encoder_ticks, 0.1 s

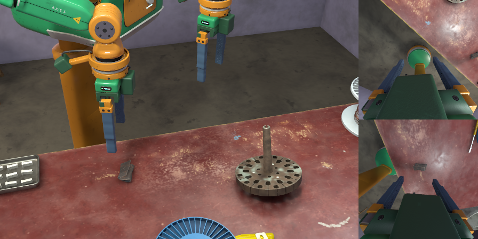R joints 1 119 -7 130 109 -68 8, 262 -291 110, 0 -1 -100, 44 -90 1, 80. L joints 97 6 -84 90 -83 97 -95, 329 -17 134, 0 0 -100, 0 -100 0, 80. Torso joints 708. Camera 681 -777 641, -39 68 -62, 86 50 1
2054,3403,1968,3524,3288,1276,2138,80,3157,2111,1093,3067,1109,3150,966,80,708

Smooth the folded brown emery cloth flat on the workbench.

2068,3415,1982,3515,3321,1254,2124,80,3156,2111,1092,3068,1108,3149,966,80,708
